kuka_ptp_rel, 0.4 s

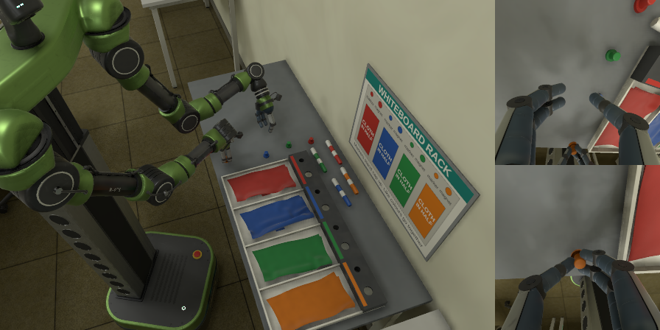R joints -62 32 54 36 -65 115, 311 347 36, 0 0 -100, 46 -89 0, 3, tips 0 -11 145, 12 12 147, -12 7 146. L joints 48 17 82 50 -103 93, 471 499 81, 8 -16 -98, 63 -75 17, 35, tips 0 26 146, 12 -26 146, -12 -25 147. Torso joints 648. Base. Camera 622 -603 1227, -14 60 -78, 99 15 -6

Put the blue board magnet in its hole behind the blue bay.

R: PTP_REL {A1 3.80, A2 -6.01, A3 14.17, A4 -0.37, A5 -9.16, A6 -1.87}
R: GRIP(0.0)
L: GRIP(35.0)
